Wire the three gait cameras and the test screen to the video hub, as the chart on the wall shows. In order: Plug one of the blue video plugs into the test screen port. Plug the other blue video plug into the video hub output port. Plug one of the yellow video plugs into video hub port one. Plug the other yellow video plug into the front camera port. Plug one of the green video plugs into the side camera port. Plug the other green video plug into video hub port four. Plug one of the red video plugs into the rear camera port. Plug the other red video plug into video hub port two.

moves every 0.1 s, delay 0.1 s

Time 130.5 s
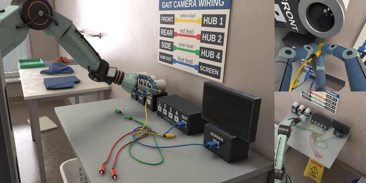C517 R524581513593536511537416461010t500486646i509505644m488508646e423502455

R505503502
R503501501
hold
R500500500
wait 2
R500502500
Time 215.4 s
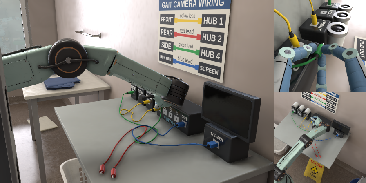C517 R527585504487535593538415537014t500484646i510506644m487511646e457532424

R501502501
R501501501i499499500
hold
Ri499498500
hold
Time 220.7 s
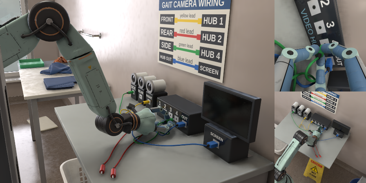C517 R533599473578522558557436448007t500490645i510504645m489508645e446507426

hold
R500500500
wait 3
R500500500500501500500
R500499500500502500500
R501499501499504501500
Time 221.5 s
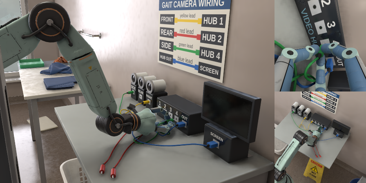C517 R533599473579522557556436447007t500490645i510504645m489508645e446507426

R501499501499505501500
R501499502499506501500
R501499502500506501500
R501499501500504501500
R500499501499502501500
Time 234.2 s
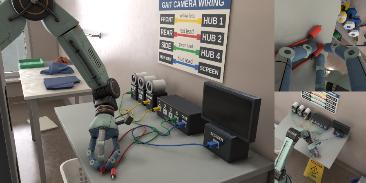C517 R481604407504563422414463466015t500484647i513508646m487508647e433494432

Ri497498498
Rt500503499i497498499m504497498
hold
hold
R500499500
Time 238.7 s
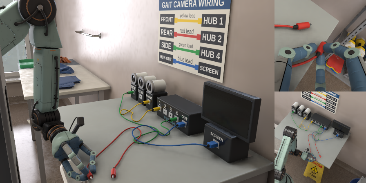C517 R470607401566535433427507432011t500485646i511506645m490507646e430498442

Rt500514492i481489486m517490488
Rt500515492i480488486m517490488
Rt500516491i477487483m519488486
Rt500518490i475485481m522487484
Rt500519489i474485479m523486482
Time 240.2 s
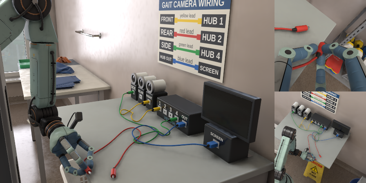C517 R469602402567535434429503429009t500486645i510506645m491507645e426493441

R501490513495493508500
R502492515495493509500
R504494515495493508500t501513494i480489486
R505495514495493507500
R504497511497495506500
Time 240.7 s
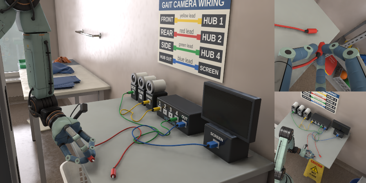C517 R471598410569539440440486422009t500486646i510506645m491507645e420487439

R502499507498497504500
R501500503
hold
hold
hold
R498499503500499500500t501513493i480488485m515493491
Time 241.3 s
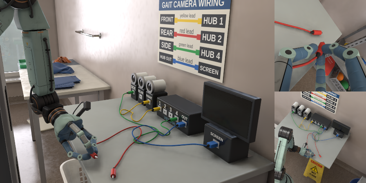C517 R471597412570540441442482420009t500486646i510506645m491507645e419486439

R496498507
R493496515499497501500
R490494523497495501500
R488493531496493501500t501512493
R487493538496492501500t501512493i479488484
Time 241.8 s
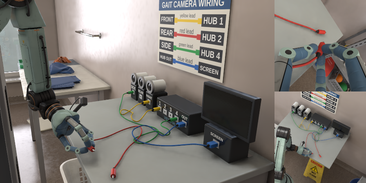C517 R467595422573539445449479417008t500486646i510506645m491507645e414485443

R486492542496491501500t501512493
R487492543495491502500t501514493i478488483m516493490
R490493542495491502500t501516491i475486480m518491488
R493493542495490501500t501514493i477487482m517492490
R493492543495490500500t501512494i479488484m514494492
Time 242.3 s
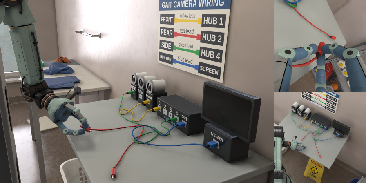C517 R461591445581537455464470412008t500486645i510506644m491507645e404484450

R493492542495490500500t501513494i477487483m516493491
R494494540495489501500t501512494i478488484m514494492
R496496540495489501500t501512494
R497498539495488500500t501512494i478488483
R497499541495487500500t501512494
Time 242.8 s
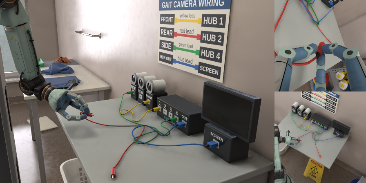C517 R458588467589533468482461410008t500486646i510506644m491507645e397486456

R498499542496486500500t501513493i477487482m515493491
R501498544497484501500t501513493
R506498546497483501500t501515492i475486479m518492489
R510498546498483501500t502518490i472484476m520491486
R511499544498483501500t502518489i471484474m522490485
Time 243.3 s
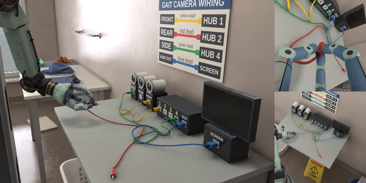C517 R459587492594533492508455411008t500486645i510506644m491507645e395488459

R512499543498483501500t502518490
R515499539499484501500t502518490m521490486
R519499536500485501500t502518490
R522500533500486500500t502518490
R524502532500487500500t502518490
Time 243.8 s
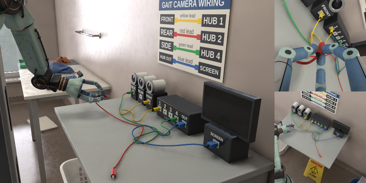C517 R468586514593534517532453418008t500487645i510506644m491507645e399490460

R528505533500487500500t502518490
R531507532500487500500t502518490
R533508530500488501500t502518490i471483473
R534508526501490501500t502518490
R535511522501491500500t502518490m520490487
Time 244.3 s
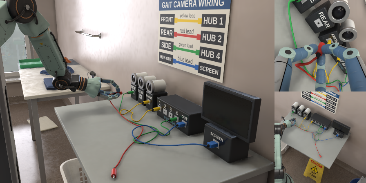C517 R484590532587534536549452427008t500487645i510506644m491507645e409498462

R534513518501493500500t502518490
R530515515501495500500t502518490
R523515512500497500500t502518490i470483473
R516511508t502518490
R509507504t502517490i470483472
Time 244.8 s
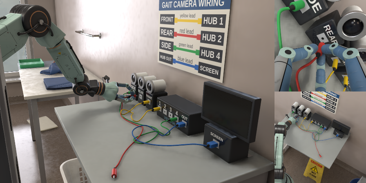C517 R497597541584534542554452431008t500487645i509506644m491507645e417509465

R504504501t502515492i472485475m518492489
Rt502511495i476487481m512496494
Rt502511495
Rt502511495
Rt502511494
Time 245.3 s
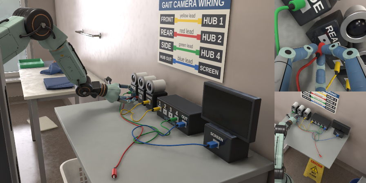C517 R498598541584534542554453431008t500486646i509506644m490507645e418510466

R501500500t502511494
R501501500t502511494
R502501501501501499500t502511494
R503501502501502499500t502511495
R504501502t502511495
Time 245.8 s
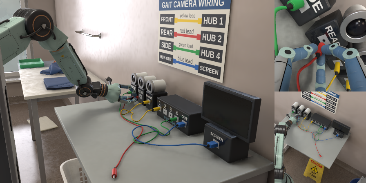C517 R499598541585533541553453429008t500486645i509506644m490507645e418511466

R504500502t502511495
Rt502512494
Rt502512494
R500500500t500513493i495497498m515486488
Rt500512494i503500506m513487489
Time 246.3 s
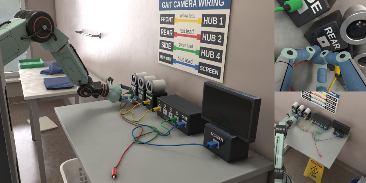C517 R500598542585533541553453429001t500494642i488495629m500506641e419512467

Rt500495504i521511518m491500505
Rt500500501i514507513m499495501
Rt500497502i520511514m492501504
Ri518510512m495499502
Rm495499502
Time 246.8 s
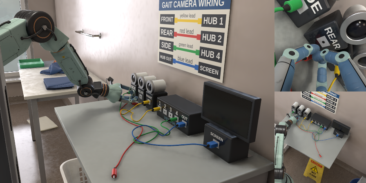C517 R500598542585533541553453429003t500488647i496499638m493510646e419512467

Rm498497500
Rt500492500i514507504m492501500
R499500500499501501500i509505501
R498500500499503503500
R497499501498506505500m497501500
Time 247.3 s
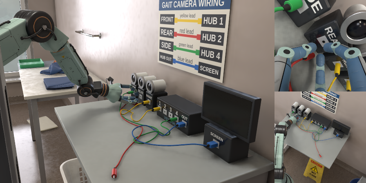C517 R500598542585535539552453429021t500481647i515509646m484509647e418511467

R497499501498508507500
R496499502497511508500
R496499502497513509500
R496500503498513509500
R497500502498513508500
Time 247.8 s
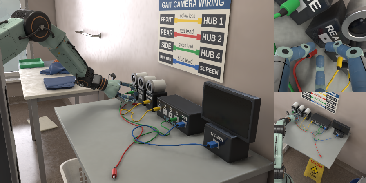C517 R498598542585549520544457421023t500481647i516510646m483509647e414512470

R499500501498514508500
R500502501499515507500
R501504501500515506500
R502505501500514505500
R503505501500512504500
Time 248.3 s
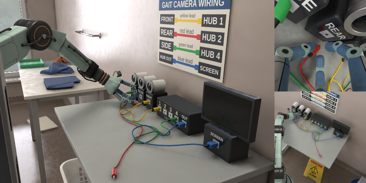C517 R498600542580559497527460412023t500481647i516510646m483509647e414522475

R503505500500509503500
R502503500500506501500
R501501500500504500500
hold
R500500499500500500500
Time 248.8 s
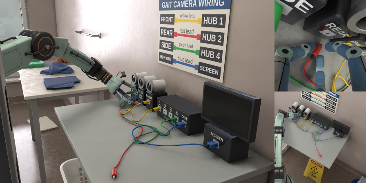C517 R499601542578562489518461410023t500481647i516510646m483509647e414529477

hold
hold
hold
R500502500
R501505500500501500500
R501506500500502500500
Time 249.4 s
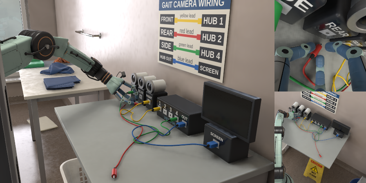C517 R499602542578562489518461410023t500481647i516510646m483509647e414529477

R501506500
R500504500
hold
hold
Rt500504500i496497500m505498500
hold
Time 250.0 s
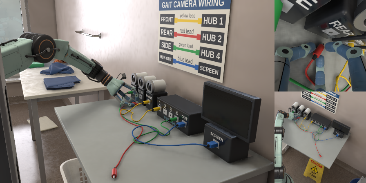C517 R499604542578562488517461410022t500481646i516510646m483510647e415531478

Rt500501500i499499499m502499499
Rt500503499i496498498m504497497
Rt500502499
Rt500503499m503497499
hold
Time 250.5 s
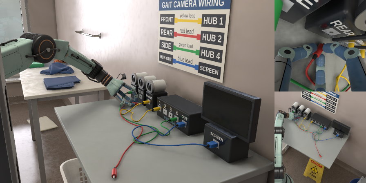C517 R499604542578562488517461410013t500485646i511506645m487508646e415531478

hold
hold
hold
R500499500
R499498500
R498497500
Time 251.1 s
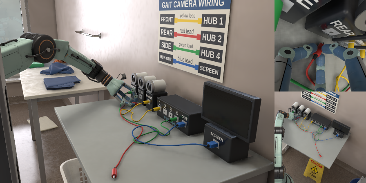C517 R499604542578562488517461410012t500485646i510506645m487508646e415531478

R498495500
R499494501500499499500
R499493501500497498500
R499493500501493497500
R499492499501490497500
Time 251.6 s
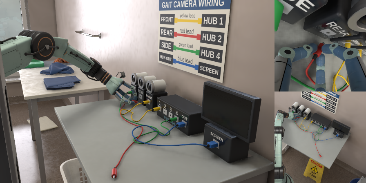C517 R498601542579560491519460410012t500485646i510506645m487508646e414525476

R499492499501487496500
R499494499501485495500
R499495499501484495500t500503499m502496499
R499497499501484496500
R499498499500484497500
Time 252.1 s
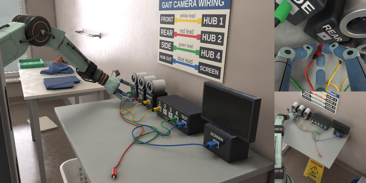C517 R498597542584553513539460417012t500485646i510506645m487508647e414512470

R500499499500484497500
R502499498500486498500
R503500498500487499500
R504500497500489500500
R503500497500491501500
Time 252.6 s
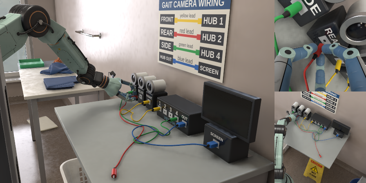C517 R499597542579550535558458430012t500485646i510506645m487508647e417506464

R502499498500494501500
R501500499500496500500
hold
R501500500
hold
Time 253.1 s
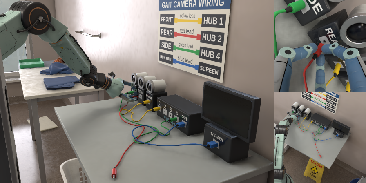C517 R499596542576550542563458435012t500485646i510506645m487508647e418505462

hold
R501500501
R501501502500501500500
R502501502500502501500
R503500502500502501500
R503500502500501500500
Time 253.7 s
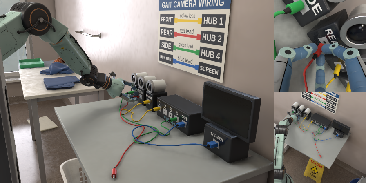C517 R500597542576551540562459434012t500485646i510506645m487508647e418506463

R503500502
hold
R502500500
hold
Ri499499500m504497498
